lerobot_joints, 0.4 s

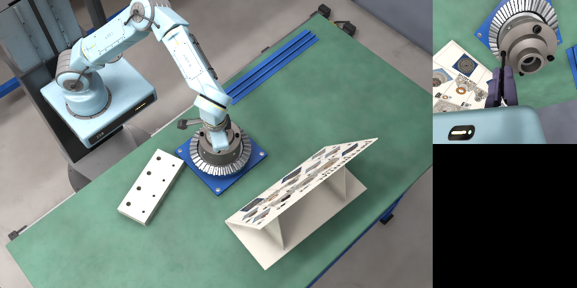R joints -51 44 -62 82 -113 -92 132, 594 158 193, 0 0 -100, -89 47 0, 5. Torso joints 489. Base. Camera 1176 -290 1453, -39 30 -87, 66 75 -4
{"j1.pos": -50.5, "j2.pos": 44.3, "j3.pos": -61.9, "j4.pos": 81.9, "j5.pos": -113.3, "j6.pos": -91.9, "j7.pos": 131.9, "grip.pos": 7, "t1.pos": 489.4, "forward.pos": 0.0, "left.pos": 0.0, "turn_left.pos": 0.0}

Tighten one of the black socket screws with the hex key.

{"j1.pos": -49.0, "j2.pos": 43.1, "j3.pos": -58.7, "j4.pos": 81.6, "j5.pos": -115.9, "j6.pos": -90.6, "j7.pos": 108.6, "grip.pos": 0, "t1.pos": 489.5, "forward.pos": 0.0, "left.pos": 0.0, "turn_left.pos": 0.0}
